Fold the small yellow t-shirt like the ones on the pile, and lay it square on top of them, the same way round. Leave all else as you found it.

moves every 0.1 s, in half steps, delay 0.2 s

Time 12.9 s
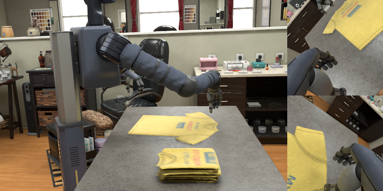C513 R589617655500600500530500596060t515509624i521584626m504585625r488585622l473587610e542565564 L482603727500600500410500544060t515490625i521416626m504415625r488415622l472413609e383554726

R501506498 L514508457500538500500
R501506498 L514508457498538499500
R500506500 L514508457498536499500
R500506500 L514508457500536500500
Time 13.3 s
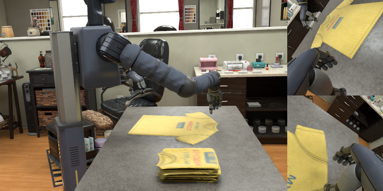C513 R589618655500600500530500596060t515509624i521584626m504585625r488585622l473587610e542566565 L485605718500600501423500564060t515490625i521416626m504415625r488415622l472413609e390550733

R500508500 L513508458500536500500
R500508500 L513508458498536499500
R500508500 L512510456497536501500
R500506500 L512510456499536502500
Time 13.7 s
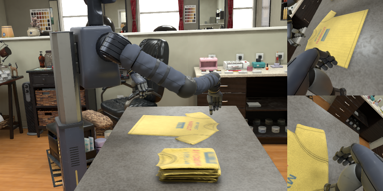C513 R589620655500600500530500596060t515509624i521584626m504585625r488585622l473587610e542566565 L488607708500600501446499584060t515490625i521416626m504415625r488415622l472413609e400548738

R500504500 L513514458500536500500
R500504500 L513516458500534500500
R500506500 L512520460500532500500
R500506500 L511524462500532500500
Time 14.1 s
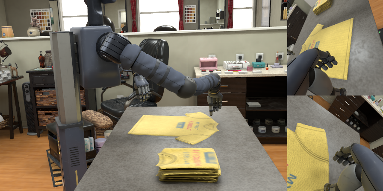C513 R589621655500600500530500596060t515509624i521584626m504585625r488585622l473587610e541567565 L491610699500600500471500596060t515490625i521416626m504415625r488415622l472413609e409559736

R498506499 L508528462500532500500
R498504499500498500500 L510528463500530500500
R500504500 L509528465498528499500
R500504500 L509528468500528500500
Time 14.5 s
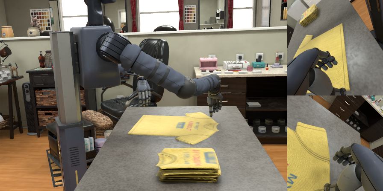C513 R589622655500600500529500596060t515509624i521584626m504585625r488585622l473587610e541567566 L493615691500600500494500600060t515490625i521416626m504415625r488415622l472413609e418568733

R500504500 L507526471500526500500
R500504500 L509524472500524500500
R500504500 L506522473500522500500
L506520476500520500500
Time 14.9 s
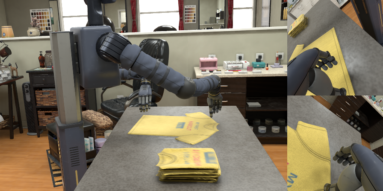C513 R589623655500600500529500596060t515509624i521584626m504585625r488585622l473587610e541568566 L495620685500600500512500599060t515490625i521416626m504415625r488415622l472413609e427575729

R498502499 L503512485500512500500
hold
R500500500
hold
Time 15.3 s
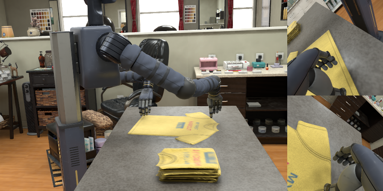C513 R589624655500600500529500596060t515509624i521584626m504585625r488585622l473587610e541568566 L496624680499600500526500597060t515490625i521416626m504415625r488415622l472413609e432578726

L500500500
R496504502 L498504499
R492510504 L497510498
R489516505500498500500 L495514497
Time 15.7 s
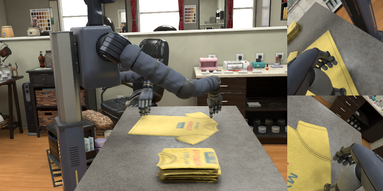C513 R589624655500600500529500596060t515509624i521584626m504585625r488585622l473587610e541568566 L496624680500600500525500597060t515490625i521416626m504415625r488415622l472413609e432578726

R489518505 L495516497
R492518504500498500500 L497518498
R496520502 L498520499
R497518501 L500518500
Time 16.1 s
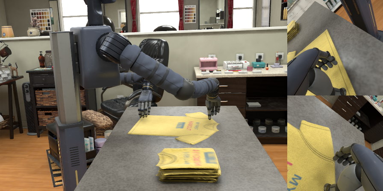C513 R587627657500600500528500596060t515509624i521584626m504585625r488585622l473587610e540569567 L495627680499600500525500597060t515490625i521416626m504415625r488415622l472413609e431579726

R497516501 L500514500
R500508500
L498502499
hold
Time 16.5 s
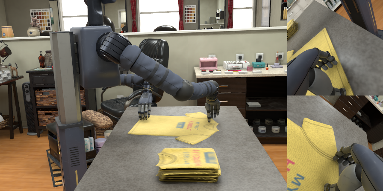C513 R587631657500600500527500596060t515509624i521584626m504585625r488585622l473587610e539570568 L495631680499600500525500597060t515490625i521416626m504415625r488415622l472413609e431580725

L500500500
hold
R500502500 L502502501
R500504500 L502504501
R498506499 L500506500
R498506499
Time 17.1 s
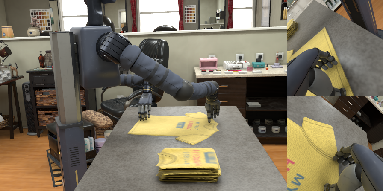C513 R587631657500600500527500596060t515509624i521584626m504585625r488585622l473587610e538571568 L495631680499600500525500597060t515490625i521416626m504415625r488415622l472413609e431580725

hold
L500502500
R500502500
Li500500499m500501500
Rt501504500i500497500m500496500r500496500l500497500 Lt501497500i500503500m500504500r500504500l500504500
R500504500t500505500i500496500m500495500r500495500l500496500 L500504500t501496500i500505500m500505500r500505500l500505500
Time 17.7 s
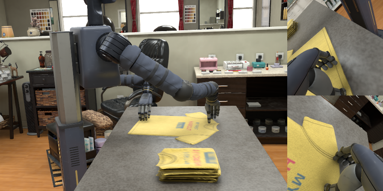C513 R587632657500600500527500596060t515509624i521584626m504585625r488585622l473587610e538571568 L495632680500600500525500597060t515491625i521416626m504415625r488415622l472413609e431580725

Rt500505500m500495500r500495500 Li500505500m500505500r500505500l500504500
Rt500505500i500496500m500495500r500495500l500497500 Lt500496500i500505500m500505500r500505500l500504500
Ri500495500m500495500r500495500l500497500 Lt500496500i500505500m500505500r500505500l500504500
Rt500504500i500495500m500495500r500495500l500497500 Lt500496500i500505500m500505500r500505500l500504500
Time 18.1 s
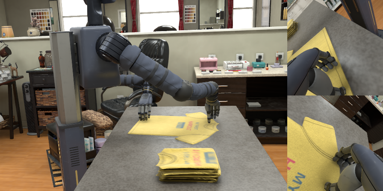C513 R587632657500600500527500596053t515513624i521581626m504580625r488580622l473583610e538571569 L495632680500600500525500597053t515488625i521420625m504420625r488421622l472419609e431580725

Rt500504500i500495500m500495500r500495500l500497500 Lt500496500i500505500m500505500r500505500l500504500
Rt500504500i500494500m500495500r500495500l500497500 Lt500495500i500505500m500505500r500505500l500504500
Rt500505500i500494500m500495500r500495500l500497500 Lt500495500i500505500m500505500r500505500l500504500
Rt500505500i500494500m500495500r500495500l500497500 Lt500495500i500505500m500505500r500505500l500505500
